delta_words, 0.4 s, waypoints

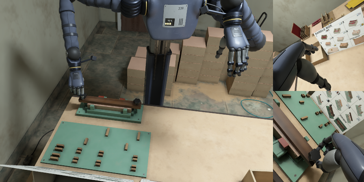R -268 800 898, 1 100 0, 22 0 -97, 12, tips 3 30 123, 18 68 125, 6 45 69, -10 41 62, -21 40 56. L 337 440 682, 0 100 0, -14 0 99, 96, tips 15 12 123, 21 -106 124, 4 -106 125, -13 -107 122, -28 -104 102. Base. Camera 902, 2 65 76, 100 -3 0

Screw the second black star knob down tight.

R right 2 up 2 away 2 tipaway 0 open 14t512490502i498508500m500500499r500500500l500500500 L right 1 away 1 tipaway 0 B500500500
